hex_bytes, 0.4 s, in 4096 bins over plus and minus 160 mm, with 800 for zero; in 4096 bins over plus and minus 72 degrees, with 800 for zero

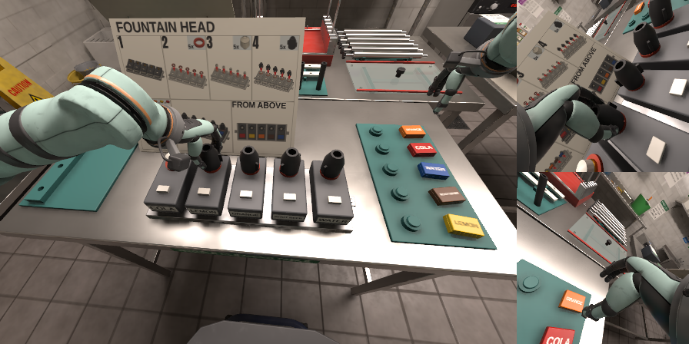R 416 288 417, 0 100 0, 35 0 94, 59, tips 13 3 105, 18 75 105, 4 75 105. L -112 314 272, 0 100 0, -49 0 -87, 31, tips 14 -17 104, 17 -61 105, 3 -60 105. Base. Head 5 37. Camera 404, -2 81 59, 100 3 0

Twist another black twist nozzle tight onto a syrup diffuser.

8057FE7FD80080080043A8008008008008008008008008008007F38057F47F8BB3CB77E48C18718047778427FA7C681B800800800800800
